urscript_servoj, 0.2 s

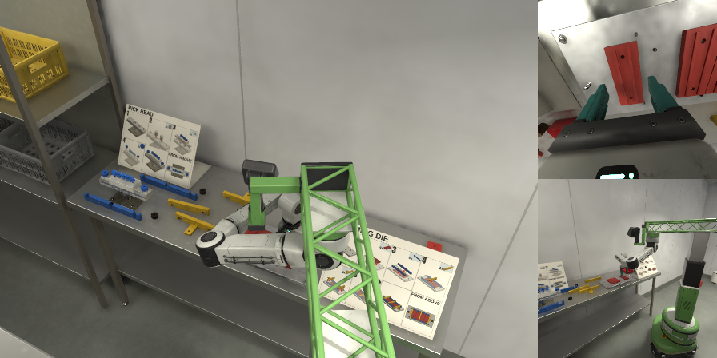R joints -80 72 100 126 -70 -92 -20, 631 76 75, 0 -1 -100, 46 89 -1, 70. Torso joints 496. Base. Camera -596 148 1475, 76 1 -65, 0 -100 -1
servoj([-1.3899, 1.2629, 1.7472, 2.1954, -1.2269, -1.6096, -0.3476])
rq_move(66)
set_torso([0.496])
set_base([0.000, 0.000, 0.0000])

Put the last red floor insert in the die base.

servoj([-1.3919, 1.2647, 1.7486, 2.1976, -1.2274, -1.6085, -0.3478])
set_torso([0.519])
